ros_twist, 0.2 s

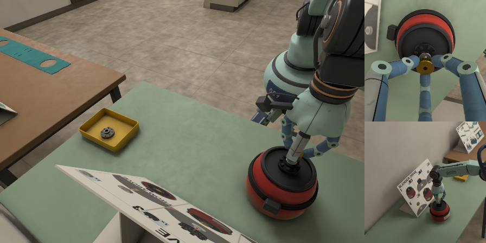R 472 302 172, 0 0 -100, -97 -26 0, 22, tips 0 -19 146, 16 9 146, -17 9 146. Camera 804 402 537, -37 -60 -71, -83 56 -4

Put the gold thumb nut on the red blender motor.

twist: {linear: {x: 0.001, y: 0.001, z: -0.014}, angular: {x: 0.00, y: 0.00, z: 0.00}}
gripper: {position: 0.007}
thumb: {thumb_x: 0.000, thumb_y: 0.000, thumb_z: 0.000}
index: {index_x: 0.000, index_y: 0.000, index_z: 0.000}
middle: {middle_x: 0.000, middle_y: 0.000, middle_z: 0.000}
